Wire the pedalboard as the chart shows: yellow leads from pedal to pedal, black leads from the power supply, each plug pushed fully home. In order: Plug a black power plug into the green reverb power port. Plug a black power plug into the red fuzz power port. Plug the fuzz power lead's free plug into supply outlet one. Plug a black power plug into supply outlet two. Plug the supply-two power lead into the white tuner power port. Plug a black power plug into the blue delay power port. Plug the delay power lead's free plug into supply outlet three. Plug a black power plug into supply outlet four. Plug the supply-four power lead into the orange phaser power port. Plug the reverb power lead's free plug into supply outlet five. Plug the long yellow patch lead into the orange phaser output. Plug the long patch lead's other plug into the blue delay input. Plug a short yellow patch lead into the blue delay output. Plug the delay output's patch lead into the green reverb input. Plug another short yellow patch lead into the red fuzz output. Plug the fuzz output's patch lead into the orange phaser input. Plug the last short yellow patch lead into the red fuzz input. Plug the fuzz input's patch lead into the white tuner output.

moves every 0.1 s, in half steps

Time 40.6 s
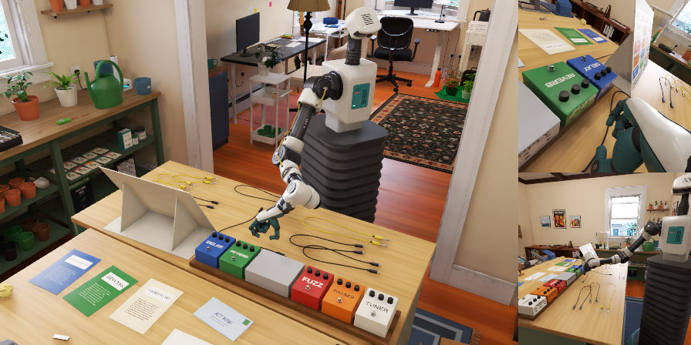C528 R506748580494597478402498522018t517523606i517569607m506543574r490540566l478540559e529709666

R524500505509464498500t501505500i501496500
R524498505506464500500t499496500r500500499
R522500504506466500500t500498500i500498500r500500501
R520500502506466500500t500501500r500500501
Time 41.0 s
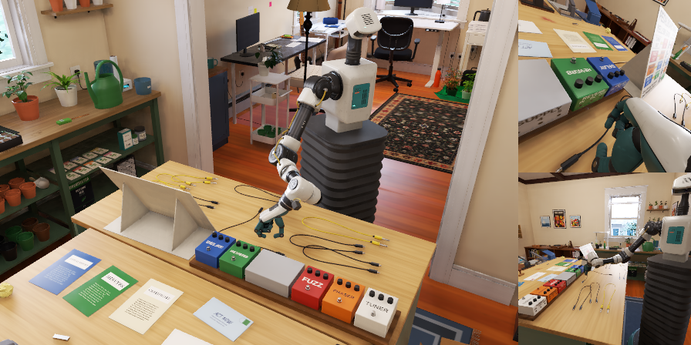C528 R510748581499598482400498498015t517524606i518566608m506543574r490540566l478540559e526710670

R519502499506464500500t501503500r500500501
R520506498506464500500t500499500i500499500
R516508494506464500500t500501499i500497499m500500499r500500498
R515510492506466502500t500502500i500499500m500500501r500500499
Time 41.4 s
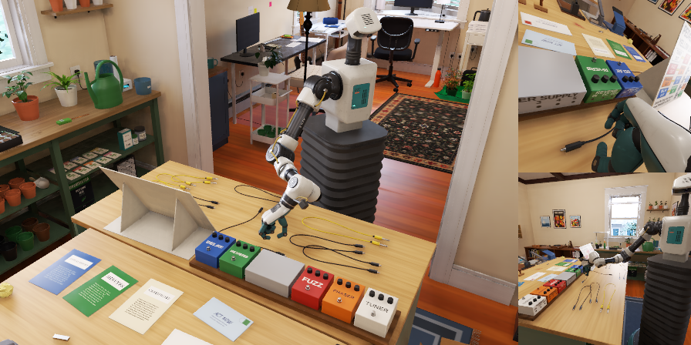C528 R514749580502599487404499474013t517526606i518565608m506543574r490540566l478540559e523710673

R511512491505466504500i500498499m500501500
R511516491505466504500t500504499i500497499m500500498r500500497l501500498
R509516490505464504500t500501500i500501500m500500501r500500501l501499501
R509516490505464504500m500500501
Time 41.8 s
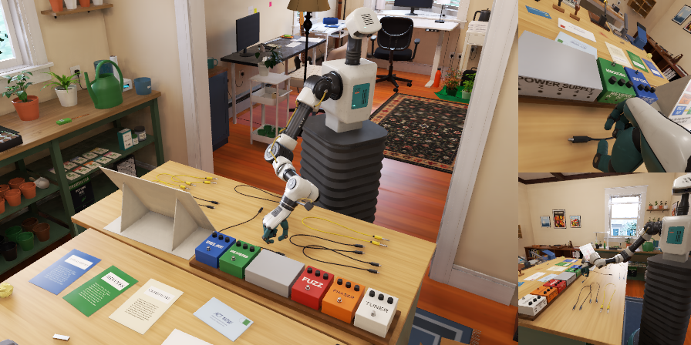C528 R515751578503600492413498452008t517530606i518563607m506543572r490540564l479539558e521710675

R511516491505464504500r500500502
R511516491505466504500
R512514489505466504500
R512514489505466504500
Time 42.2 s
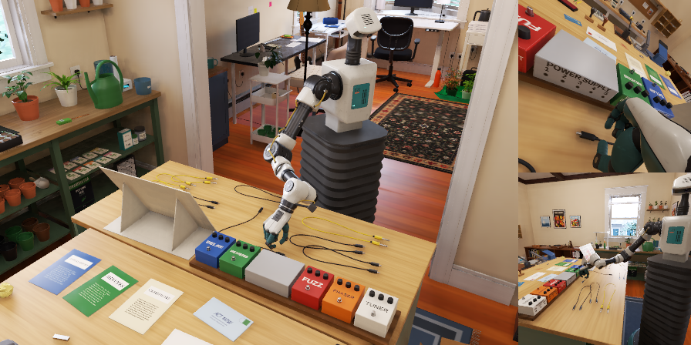C528 R517754577501600496425498434010t517529606i518565607m506543574r490540566l479539560e520710676

R511514491505468504500
R508512494503472503500
R506510495502480501500
R505506497502488501500
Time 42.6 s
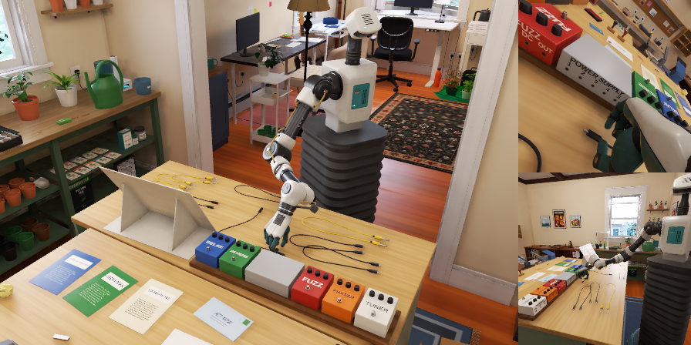C528 R518756575500600499440499420010t517529606i518565607m506543574r490540566l479539560e520709676

R504502499500494500500
hold
R502502501
hold
hold
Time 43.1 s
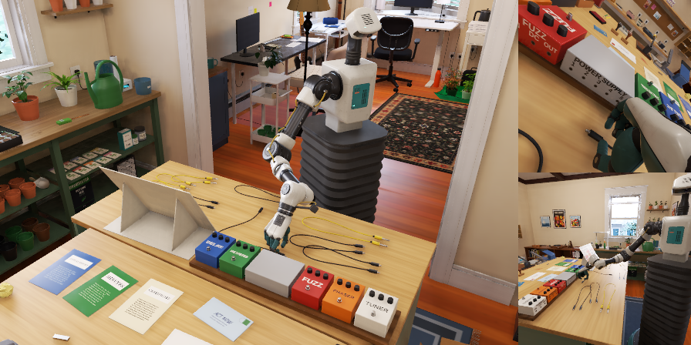C528 R519757575500600500443500418010t517529606i518565607m506543574r490540566l479539560e520709676

hold
R502502501
R502506501
R502510501
R502514501
R502518501
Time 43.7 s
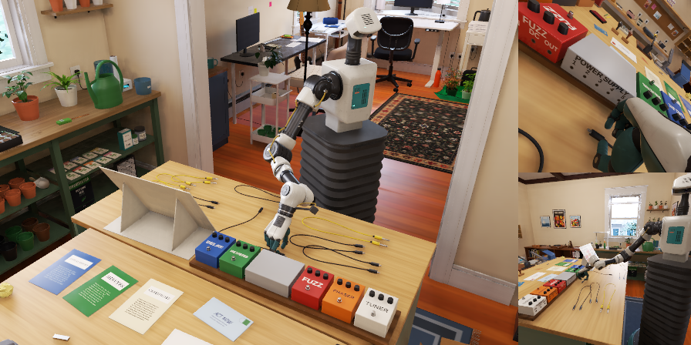C528 R519758575500600500443500418010t517529606i518565607m506543574r490540566l479539560e520710676

R502520501502500501500
R502520499
R502516499
R504514501
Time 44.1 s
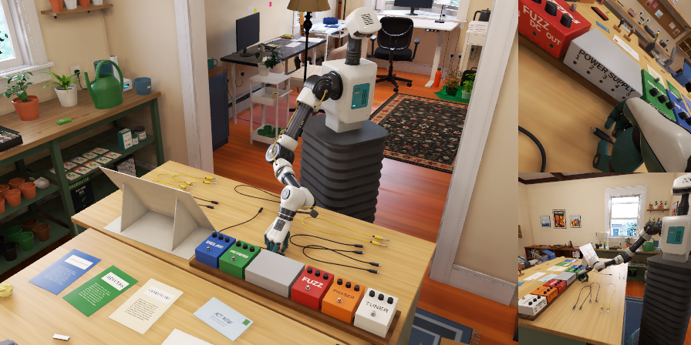C528 R519762574500600501443500418010t517529606i518565607m506543574r490540566l479539560e523711675

R502508501
R502504501
hold
hold
Rt500505500i500496500
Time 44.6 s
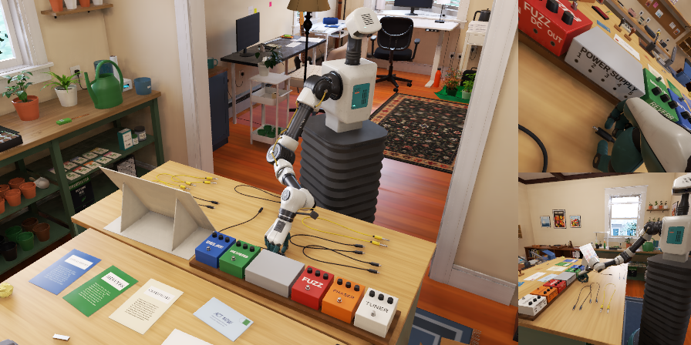C528 R519763574500600501443500418010t517529606i518565607m506543574r490540566l479539560e524712675

hold
Ri500495500
Ri500495500
Ri500495500
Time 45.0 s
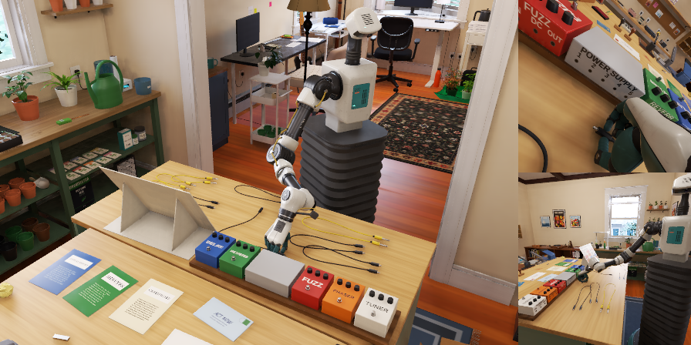C528 R519763574500600501443500418003t517534606i518560608m506543574r490540566l479539560e524712675

Rt500497500i500495500
Rt500498500i500499500
Rt501501499i501498499m500500499r500500499l500501499
Rt501503499i501498498m500500497r500500497l500500497
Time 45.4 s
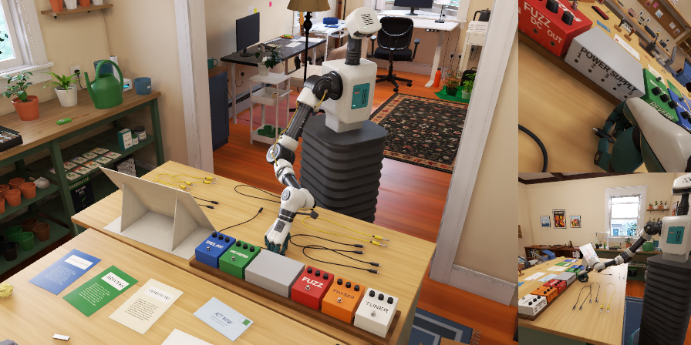C528 R519763574500600501443500418002t518533606i519557608m506543573r490540566l479539559e524712675

Rt501504498i501496498
Rt500504499m500500497r500500497l501500497
Rm500500497r500500497l501500497
Rm500500497r500500497
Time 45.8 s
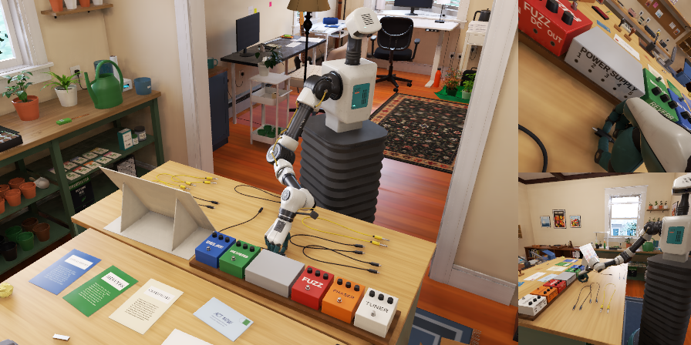C528 R519763574500600501443500418001t518534606i519557607m506543569r490540562l479539555e524712675

Rm500500497r500500497l500500498
Ri500496499m500500497l500501498
hold
Rt500504498m500501498r500501498
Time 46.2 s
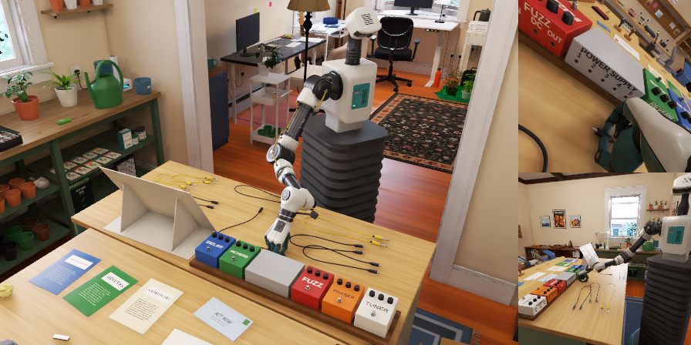C528 R519763574500600501443500418001t518534606i519556608m506543566r490540559l479540553e524712675

hold
Ri501496498m500501499l500501499
hold
R501498502r499502499
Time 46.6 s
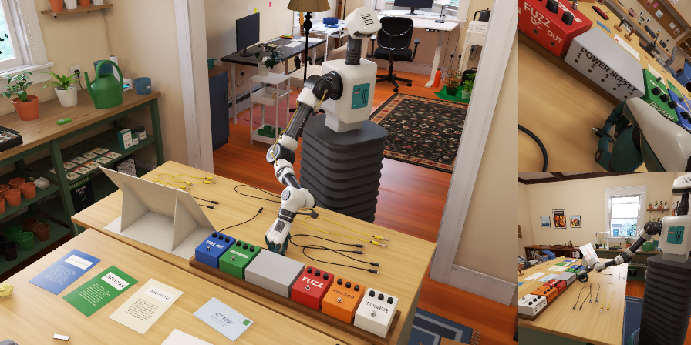C528 R519763574500600501443500418001t518535606i519556608m506545565r490541558l479541552e524712675

R501494502
R502488501
R502484501
R502480501
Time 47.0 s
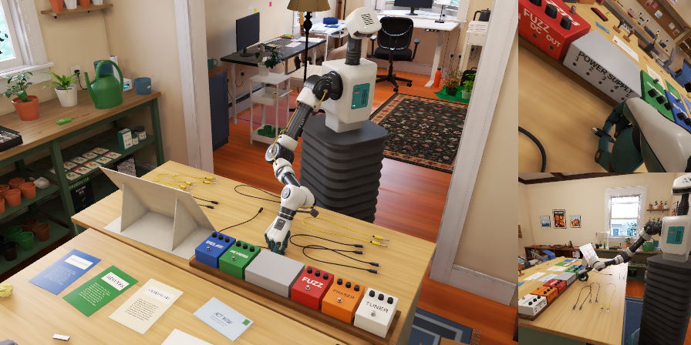C528 R519761574500600501443500418001t517535606i519556608m506545565r490542557l479541552e522711675

R502480501
R502480501
R502482501
R502480501
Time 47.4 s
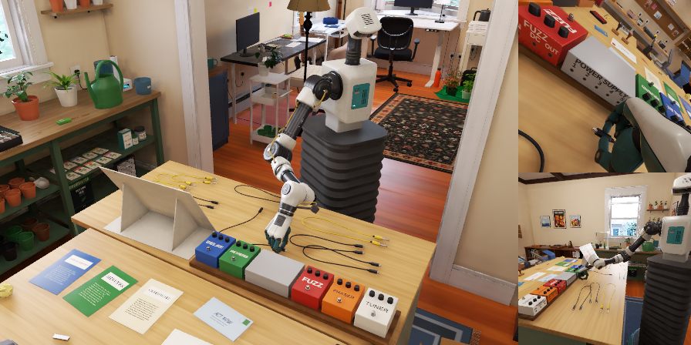C528 R519756574500600500443500418001t517535606i519556608m506545565r490542557l479541552e521710675

R501482502
R501480502
R501482502
R502484501
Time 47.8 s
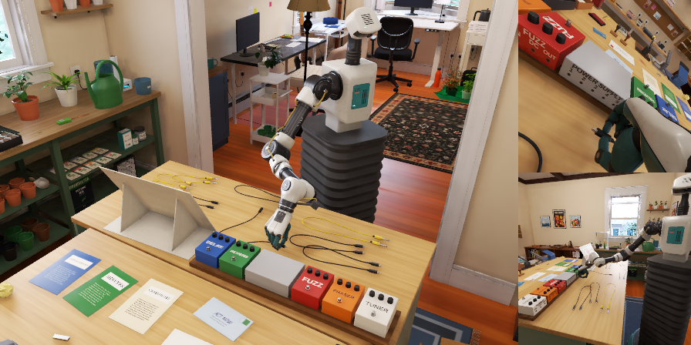C528 R519752575500600501443500418001t517535606i519556608m506545565r490542557l479541552e518708675

R502488501
hold
hold
hold
R499500502500502500500t501506498i501494496
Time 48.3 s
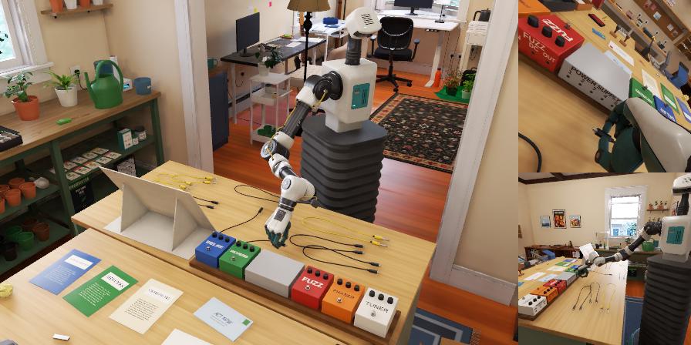C528 R519751574500600501443500418001t517535606i519556608m506545565r490542557l479541552e518707675

R499500504501506498500t501508497i501492495m500500499
R494500505501514496500r500501499l500501499
R492502506502522494500t501509496i502491495m500500498
R488500507502526492500
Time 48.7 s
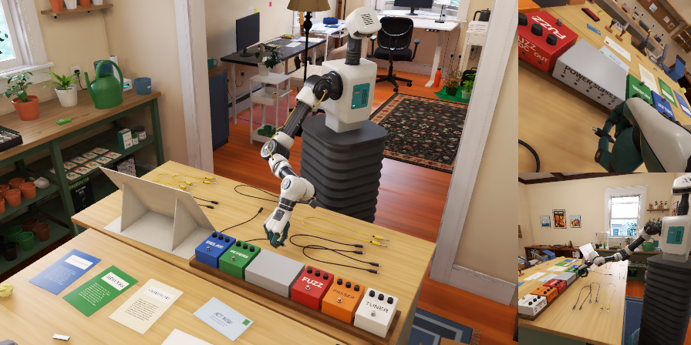C528 R518751575502600501437502423000t518535606i519556608m506545564r490543557l478542552e518707674

R486502511503530490500r500500499
R486500511505532491500
R486502511505532491500
R487502509505532491500
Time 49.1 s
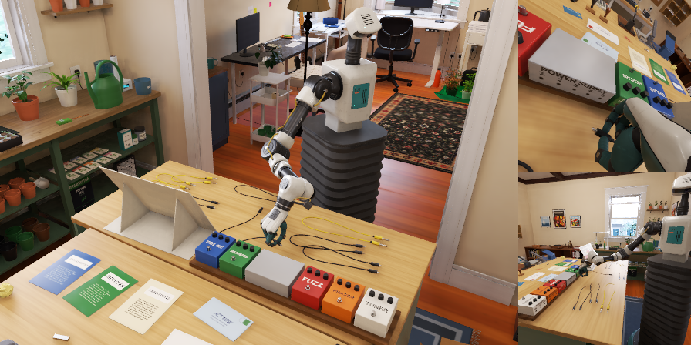C528 R516751577508600502424508436000t518535606i519556608m506545563r490543556l478542551e518706672

R486502511503532490500
R486502511503532490500
R486500511502532492500
R487500509505532491500
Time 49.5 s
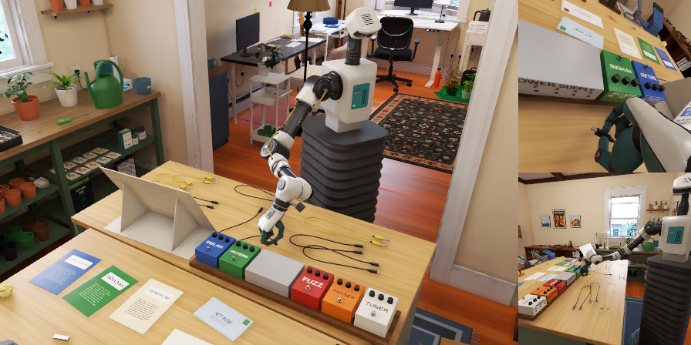C528 R513751579516599502411515456000t518535606i519556608m506545563r490543556l478542551e518705670

R487500509505532491500
R486500511505530491500
R486502512503532490500
R486500512503532490500
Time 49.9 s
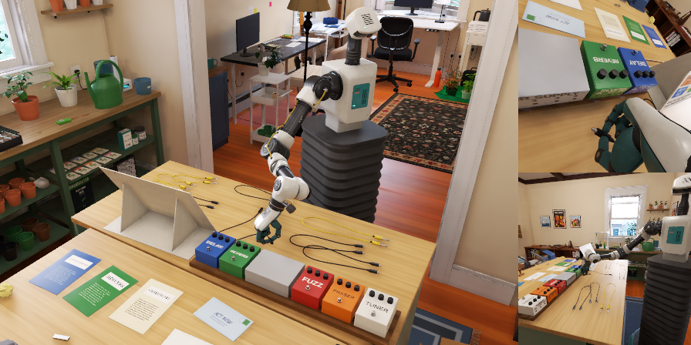C528 R510751580523597500405522477000t518535606i519556608m506545563r490543556l478542551e517703668

R486502512505532491500
R484500510505530491500
R484502510503530490500
R486500511503532490500
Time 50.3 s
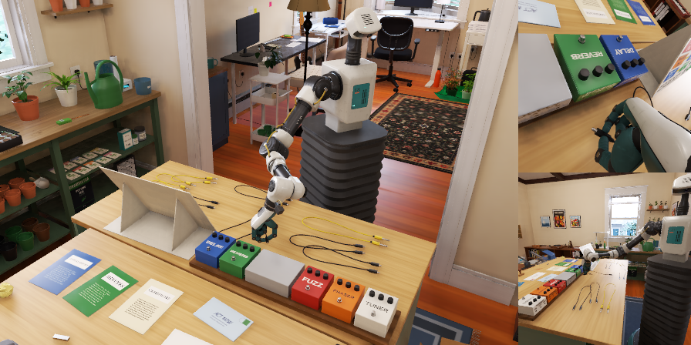C528 R507751582529596497404529498000t518535606i519556608m506545563r490543556l478542551e516701666

R486502511505532491500
R486500511505532491500
R487502509502532492500
R484504504502532492500
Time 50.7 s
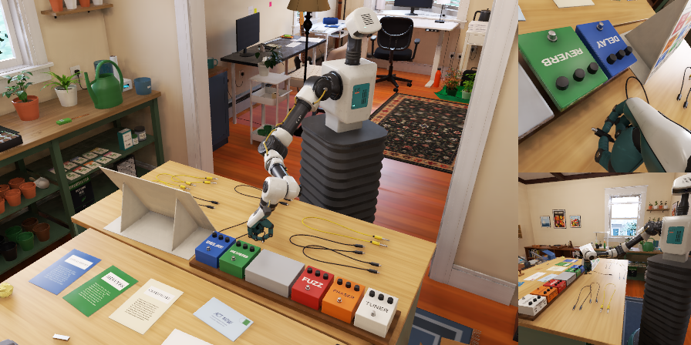C528 R504751583534594492408534519000t518535606i519556608m506545563r490543556l478542551e515698665

R482506497500532492500
R481506488500532492500
R480508482498532493500
R482510478498528493500
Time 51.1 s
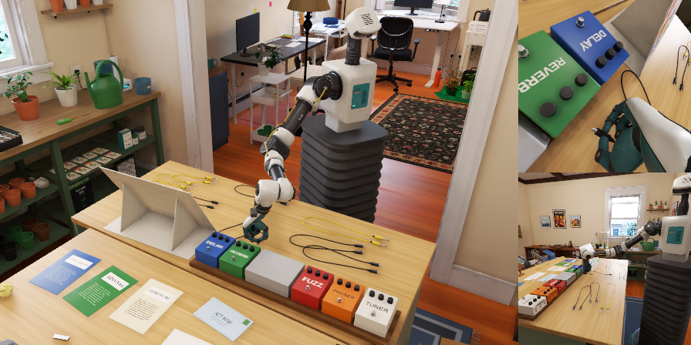C528 R500752581536592485417539539000t518535606i519556608m506545563r490543556l478542551e518697660

R484510478497524495500
R487506481499518498500
R493504489500512500500
R499502498500506500500
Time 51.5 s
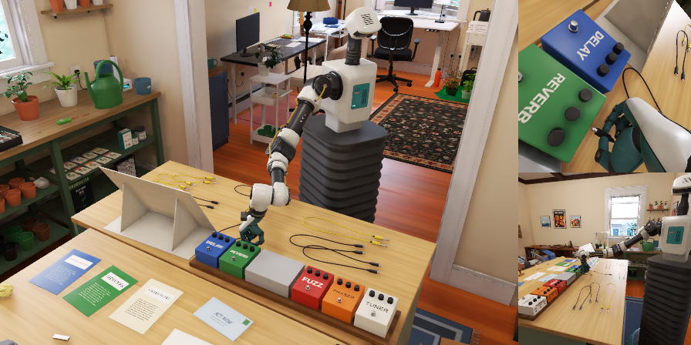C528 R498754577537591479424542549000t518535606i519556608m506545563r490543556l478542551e523694653

hold
hold
hold
hold
R500498500
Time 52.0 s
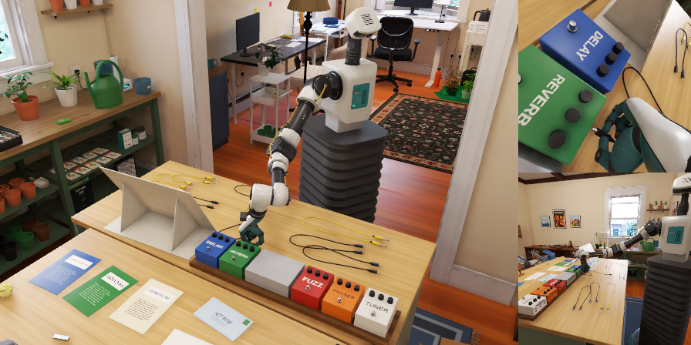C528 R498754576536591479424542550000t518535606i519556608m506545563r490543556l478542551e523694653

R499496496
R500496494
R499498496
R499498498
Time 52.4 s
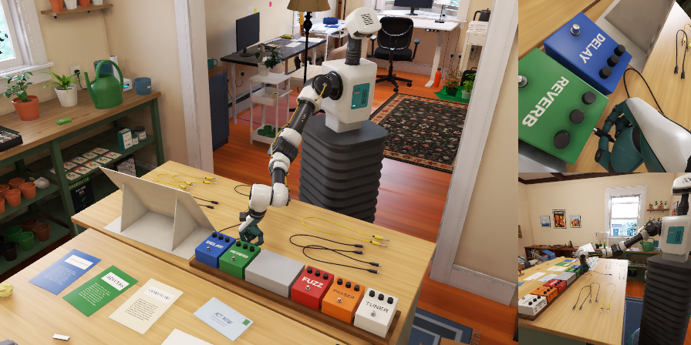C528 R497753575536591479424542550000t518535606i519556608m506545563r490543556l478542551e525693651

R499500498
R499500498
R499500498
R498500499
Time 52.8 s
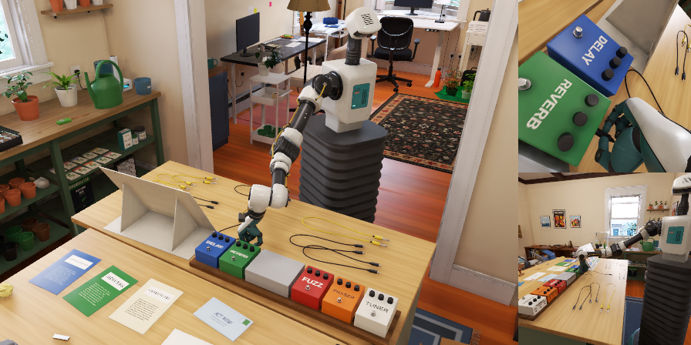C528 R496753574536591479424542550000t518535606i519556608m506545563r490543556l478542551e526692649

R500500500
R500500500
R500500500
R501500498
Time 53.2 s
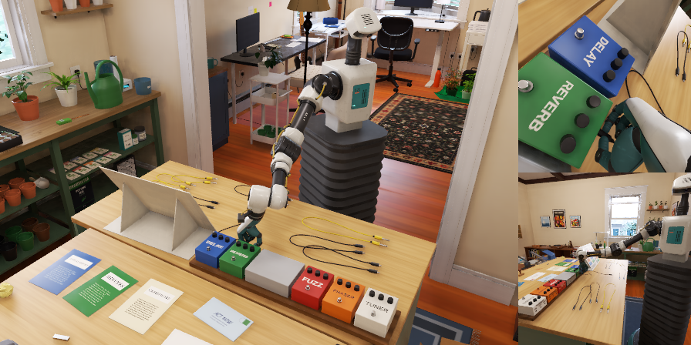C528 R496753573536591479424542550000t518535606i519556608m506545563r490543556l478542551e527691648

R501498498
hold
hold
hold
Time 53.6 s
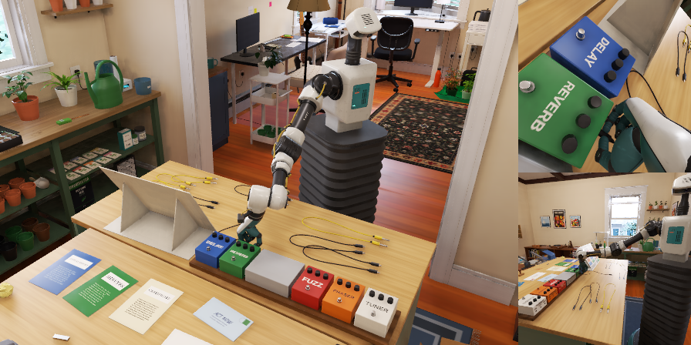C528 R496753573536591479424542550000t518535606i519556608m506545563r490543556l478542551e528691647

R499500502
R498500501
R498500499
R499500498
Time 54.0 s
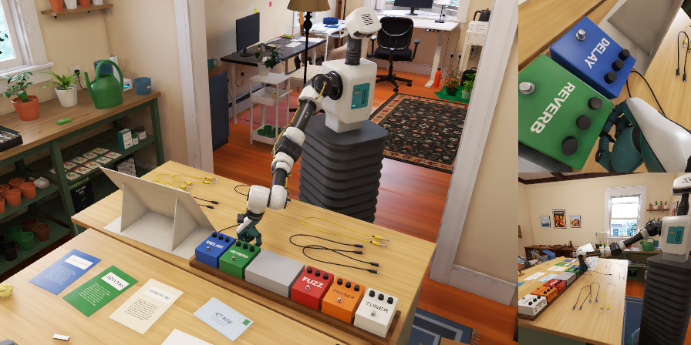C528 R495753573537591479424542550000t517536606i519556608m506545563r490543556l478542551e528690647

R499500498
R497498497
R497498495t503508496
hold
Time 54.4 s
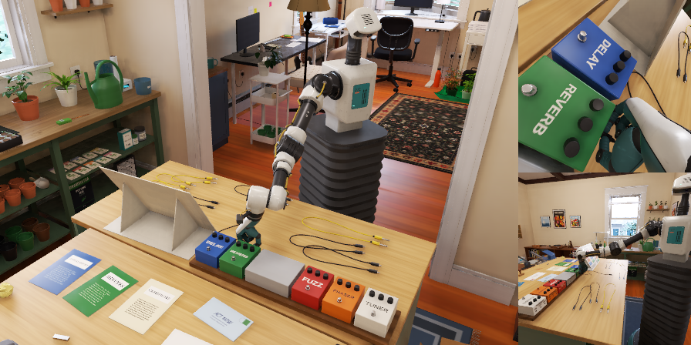C528 R495753572537591479424542550000t517536606i519556608m506545563r490543556l478542551e530689645

R497500495
R498500493
hold
hold
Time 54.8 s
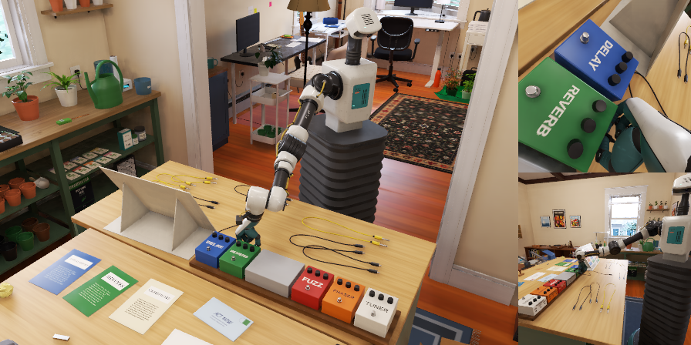C528 R495754571537591479424542550000t517536606i519556608m506545563r490543556l478542551e532686642

hold
R500498500
hold
R499498498
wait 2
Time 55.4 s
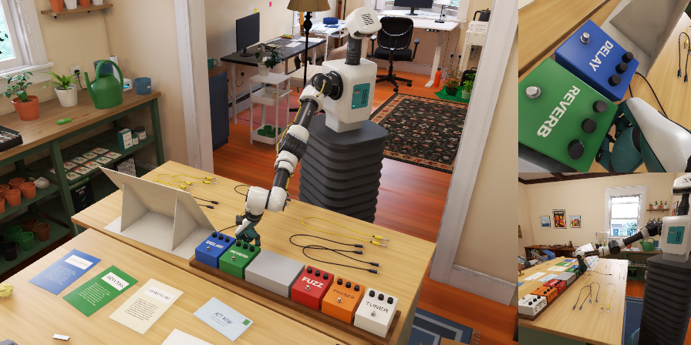C528 R494754571536591479424542550000t517535606i519556608m506545563r490543556l478542551e532685641

hold
hold
R500496500t503506498i501493496
R501496502t503504498i501494496
Rt502503499i500495497
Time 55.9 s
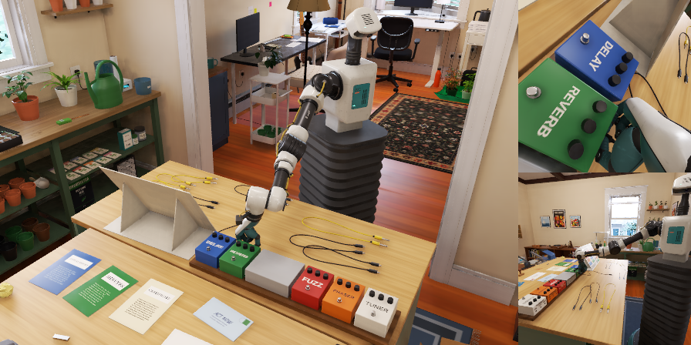C528 R494753571536591479424542550000t517535606i519556608m506545563r490543556l478542551e532686642

R503498505i500496497m500500501
R505498506t501502500i500496498m500500502r500500501l500499501
Ri501497498m500500503r500499502l501499502
R505498506m500500503r500499503
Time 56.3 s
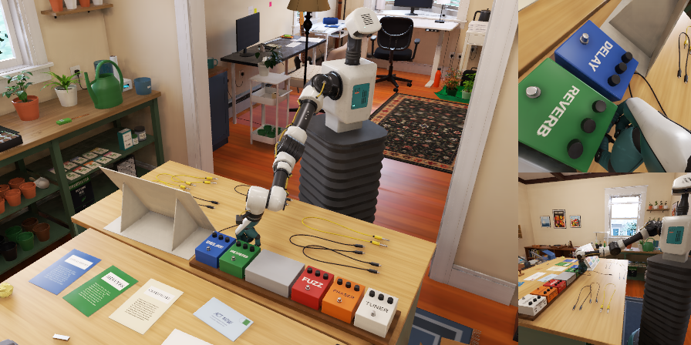C528 R494753571536591479424542550001t518535607i519557608m506544565r490542558l478541552e530688644

R504498507m500500503r500499503l501499502
Rt500501499l500499502
R505500506i500497498m500499502r500500502
Rm500499502
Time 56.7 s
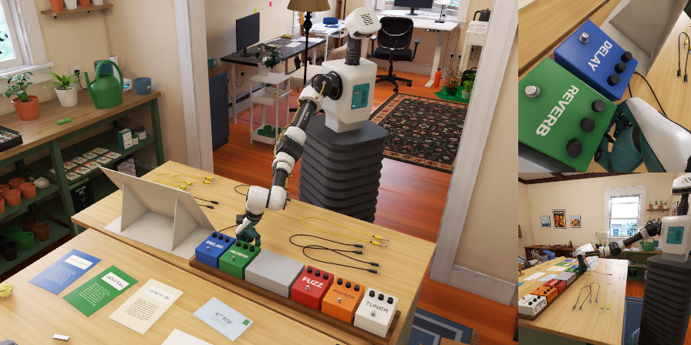C528 R495753572536591479424542550001t518535606i519557608m506544568r490541560l478540555e530689645

Rr500500501l500500501
hold
Rm500500501r500499501
R504500507l501500501
hold
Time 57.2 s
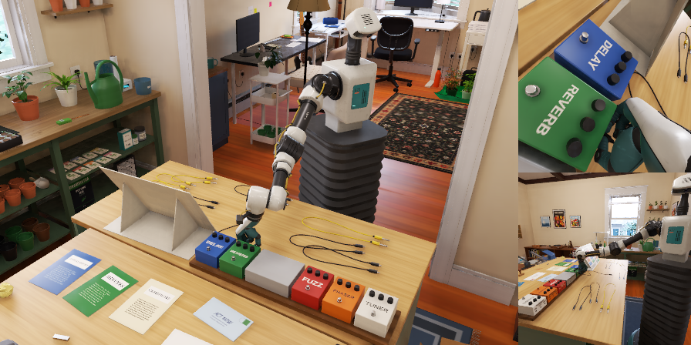C528 R495753572536591479424542550000t518535606i518557608m506543569r490541562l478540556e530689645

R503500509
hold
R504500507
R504500507
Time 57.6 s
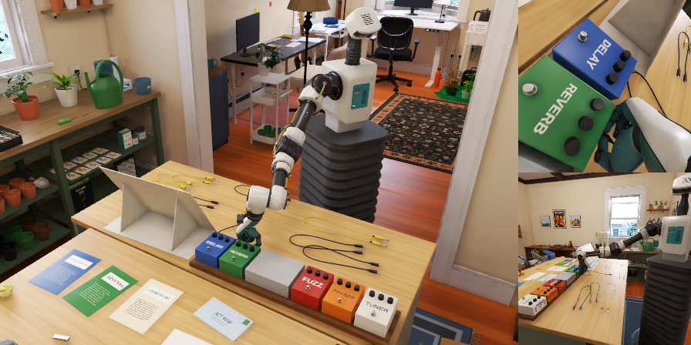C528 R495753572536591479424542550001t518534606i518557608m506543569r490541562l479540556e529690646

hold
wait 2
Rt499501500i500498499
Rt500501500i500499500
Rt500499500i500501500
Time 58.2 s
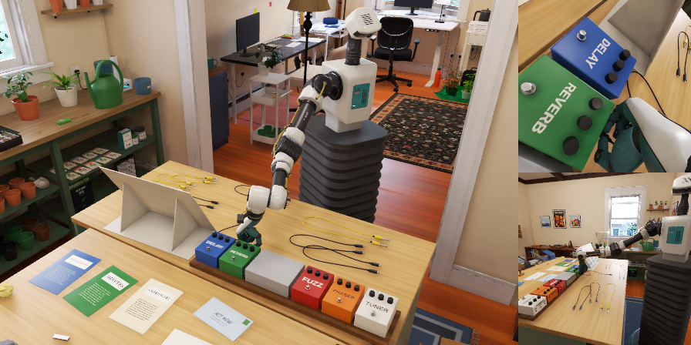C528 R495753573536591479424542550001t518534606i518557608m506543569r490541562l479540556e528690647

Rt500497500i499503500
Rt500494500i499506500
Rt500493502i499508500m500500502r500500502l500500502
Rt499496500
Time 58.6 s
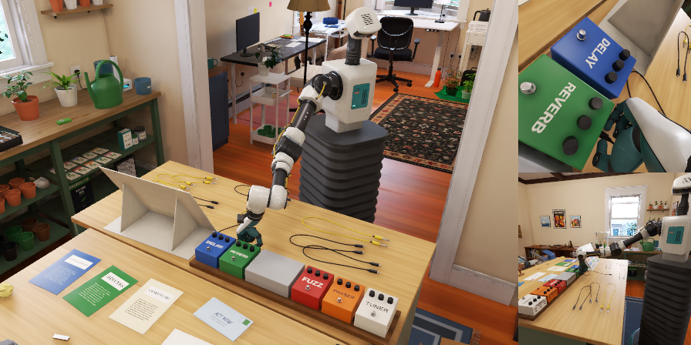C528 R495753573536591479424542550009t518529607i518563608m506543570r490541562l479540557e528690647

Rt499499500m500500502r500500502
R501498504m500500503r500500502l500500501
R500492506l500499501
R498484512r500500502
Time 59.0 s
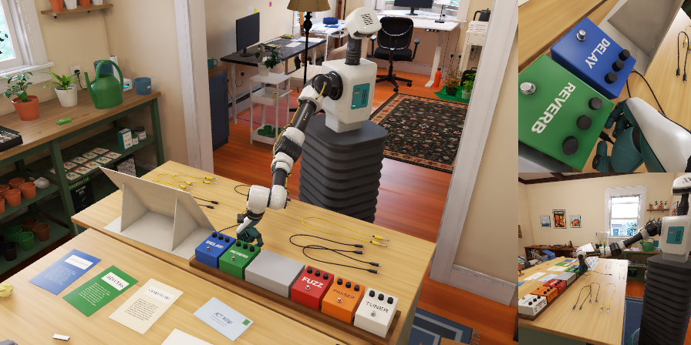C528 R495753573536591479424542550011t517528607i517566608m506543573r490540565l479540559e528691647

R500474521499496502500l500499501
R504466528501490504500
R510464530502482507500
R519468527502474509500
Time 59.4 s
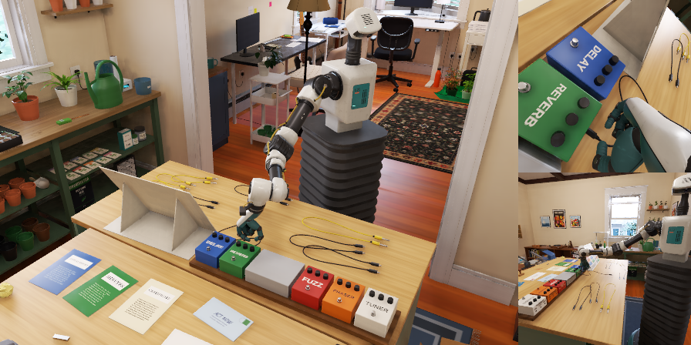C528 R496747577535592481420539545012t517528607i517566608m506543574r490540566l479539559e519693655

R526476525503468511500
R529482523504466514500
R529486523504466514500
R529488521503466511500
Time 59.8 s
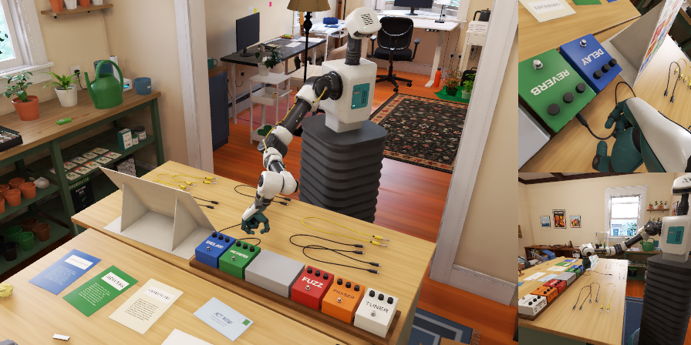C528 R500743582530595490409531527012t517528607i517566608m506543574r490540566l479539559e514695662

R530490519501466511500
R532496518499466510500
R535502517500464508500
R535508515498462508500
